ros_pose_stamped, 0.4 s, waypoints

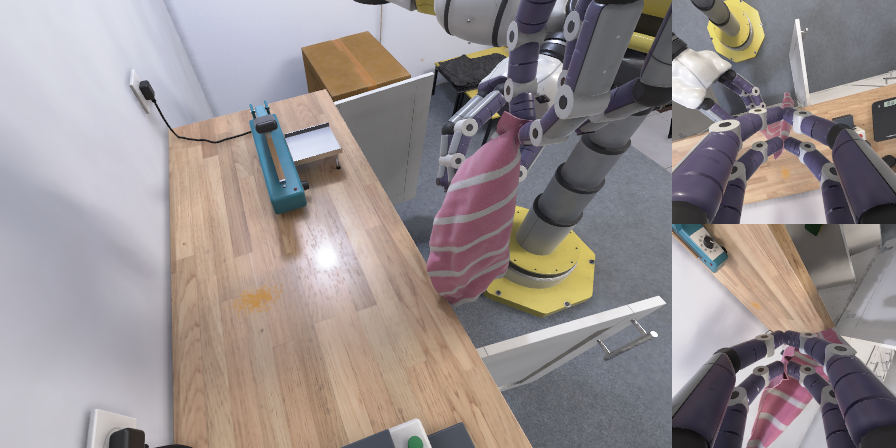R 744 -63 1025, 87 0 -50, -33 74 -58, 0, tips 30 -8 235, 29 10 236, -29 12 236, -29 -11 236. L 781 47 1231, -6 4 -100, 61 79 0, 0, tips 29 7 235, 29 -11 235, -29 -13 235, -29 12 235. Camera 1152 144 1469, -34 -51 -79, -76 64 -8
right_pose: {position: {x: 0.7435, y: -0.0635, z: 1.0252}, orientation: {x: -0.310, y: 0.809, z: -0.179, w: 0.467}}
right_gripper: {position: 0.0000}
right_thumb: {thumb_x: 0.0297, thumb_y: -0.0085, thumb_z: 0.2353}
right_index: {index_x: 0.0295, index_y: 0.0098, index_z: 0.2360}
right_middle: {middle_x: -0.0295, middle_y: 0.0120, middle_z: 0.2363}
right_ring: {ring_x: -0.0295, ring_y: -0.0114, ring_z: 0.2357}
left_pose: {position: {x: 0.7808, y: 0.0468, z: 1.2314}, orientation: {x: -0.323, y: -0.946, z: -0.011, w: 0.035}}
left_gripper: {position: 0.0000}
left_thumb: {thumb_x: 0.0295, thumb_y: 0.0071, thumb_z: 0.2346}
left_index: {index_x: 0.0295, index_y: -0.0113, index_z: 0.2351}
left_middle: {middle_x: -0.0295, middle_y: -0.0125, middle_z: 0.2354}
left_ring: {ring_x: -0.0295, ring_y: 0.0118, ring_z: 0.2351}

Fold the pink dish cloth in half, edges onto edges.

right_pose: {position: {x: 0.7397, y: -0.0826, z: 1.0457}, orientation: {x: -0.419, y: 0.756, z: -0.249, w: 0.437}}
right_thumb: {thumb_x: 0.0297, thumb_y: 0.0223, thumb_z: 0.2186}
right_index: {index_x: 0.0295, index_y: -0.0359, index_z: 0.2097}
right_middle: {middle_x: -0.0295, middle_y: -0.0329, middle_z: 0.2105}
right_ring: {ring_x: -0.0295, ring_y: 0.0327, ring_z: 0.2104}
left_pose: {position: {x: 0.7883, y: 0.0593, z: 1.2311}, orientation: {x: -0.501, y: -0.864, z: -0.025, w: 0.034}}
left_thumb: {thumb_x: 0.0294, thumb_y: -0.0212, thumb_z: 0.2189}
left_index: {index_x: 0.0295, index_y: 0.0306, index_z: 0.2112}
left_middle: {middle_x: -0.0295, middle_y: 0.0310, middle_z: 0.2107}
left_ring: {ring_x: -0.0295, ring_y: -0.0311, ring_z: 0.2111}
